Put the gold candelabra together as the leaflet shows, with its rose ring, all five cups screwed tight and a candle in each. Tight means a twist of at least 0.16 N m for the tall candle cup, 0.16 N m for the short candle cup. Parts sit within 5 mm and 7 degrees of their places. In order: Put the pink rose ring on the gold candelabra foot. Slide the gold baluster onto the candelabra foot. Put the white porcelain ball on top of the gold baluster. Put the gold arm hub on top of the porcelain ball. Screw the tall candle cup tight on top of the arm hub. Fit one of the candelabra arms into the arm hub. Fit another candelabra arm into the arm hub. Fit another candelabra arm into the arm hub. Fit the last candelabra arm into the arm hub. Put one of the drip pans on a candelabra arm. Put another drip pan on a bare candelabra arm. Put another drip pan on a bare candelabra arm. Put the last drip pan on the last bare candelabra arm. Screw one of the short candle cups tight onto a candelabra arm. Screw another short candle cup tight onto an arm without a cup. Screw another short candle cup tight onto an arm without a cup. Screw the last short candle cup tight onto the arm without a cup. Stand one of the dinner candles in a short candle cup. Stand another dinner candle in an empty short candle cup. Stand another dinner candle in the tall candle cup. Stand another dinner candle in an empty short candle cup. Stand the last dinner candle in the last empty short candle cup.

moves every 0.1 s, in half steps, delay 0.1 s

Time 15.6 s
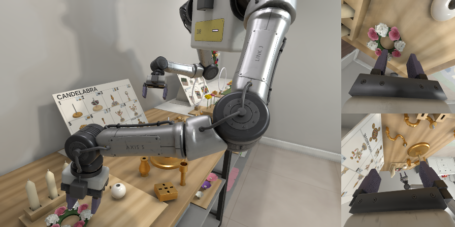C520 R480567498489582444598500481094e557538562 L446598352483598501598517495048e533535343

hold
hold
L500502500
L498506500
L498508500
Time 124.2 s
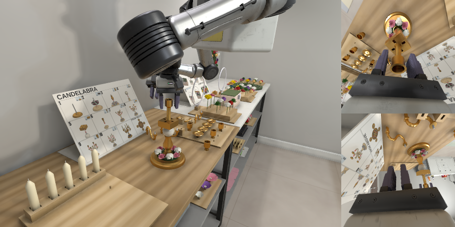C520 R480567498490582444598500481014e557538562 L499558434500600500402500479046e490502353

hold
hold
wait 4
L500500500500500500496
hold
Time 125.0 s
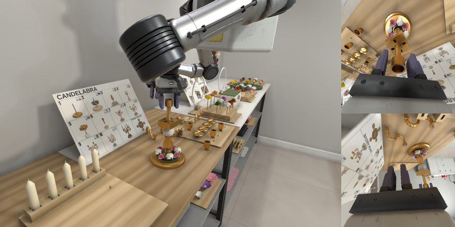C520 R480567498489582444598500481014e557538562 L498558433500600500403500476046e490502353

hold
L500500500500500500496
hold
L500500500500500500496
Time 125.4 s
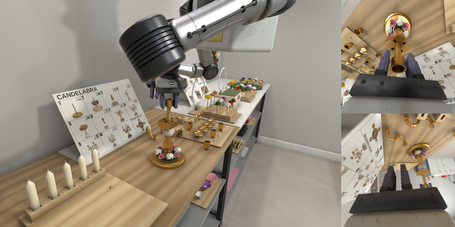C520 R480567498489582444598500481014e557538562 L498558433500600500403500476038e490502353

hold
L500500500500500500496
hold
L500500500500500500496
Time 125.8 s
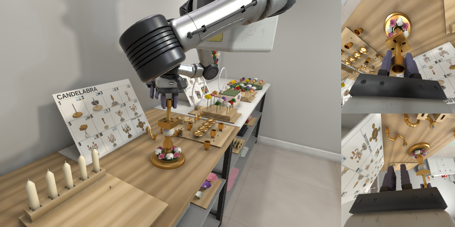C520 R480567498489582444598500481014e557538562 L498558433500600500403500476030e490502353

hold
L500500500500500500496
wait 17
L500500500500518500500
L500500500500550500500
L500500500500574500500
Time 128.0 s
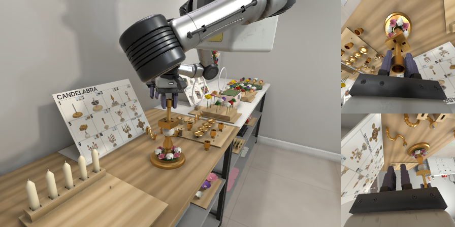C520 R480567498489582444598500481014e557538562 L498558433500600500401500485030e489500353

L500500500500584500505
L500500500500584500500
L500500500500584500500
L500500500500584502500
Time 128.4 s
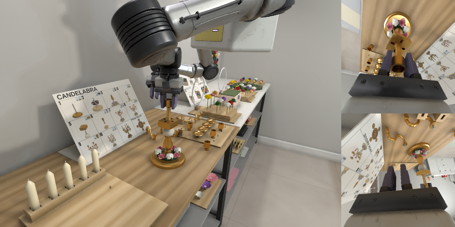C520 R480567498489582444598500481014e557538562 L498558433500600500409500542030e485492355

L500500500500584502500
L500500500500584500500
L500500500500584500500
L500500500500584500500
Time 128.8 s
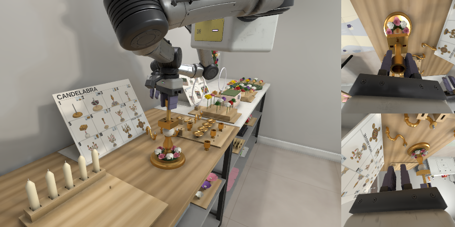C520 R480567498489582444598500481014e557538562 L498558433500600501448499585030e481484358

L500500500500584500500
L500500500500586500500
L500500500500586500500
L500500500500584500500
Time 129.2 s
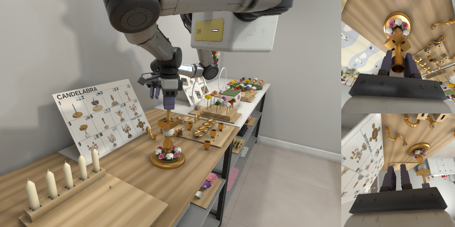C520 R480567498489582444598500481014e557538562 L498558433500600501506499600030e477475363

L500500500500584500500
L500500500500584500500
L500500500500584500500
L500500500500584500500
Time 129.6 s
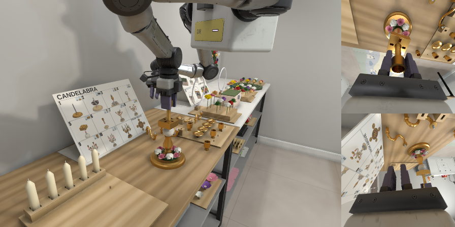C520 R480567498489582444598500481014e557538562 L498558433501600500561499579030e474466370

L500500500500584500500
L500500500500584500500
L500500500500566500500
L500500500500534500500
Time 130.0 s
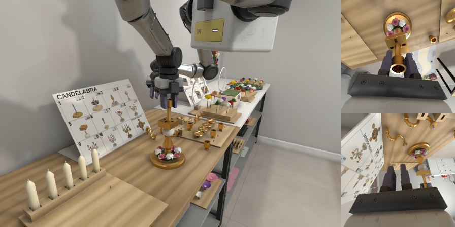C520 R480567498489582444598500481014e557538562 L498558433501600500595499532030e472458377

L500500500500510500500
hold
hold
L500500500500500500517
hold
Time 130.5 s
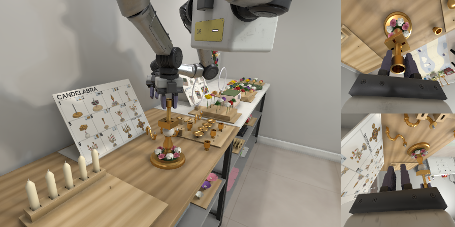C520 R480567498489582444598500481014e557538562 L498558433501600500597499524030e472457378

hold
hold
hold
hold
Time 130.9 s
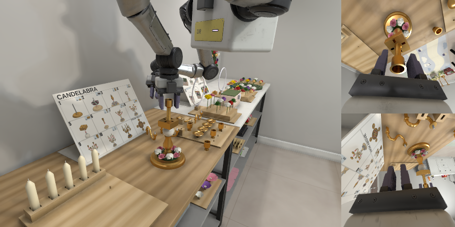C520 R480567498489582444598500481014e557538562 L498558433501600500597499524047e472457378

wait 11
L500500500500486500500
L500500500500462500500
L500500500500442500500
L500500500500434500500
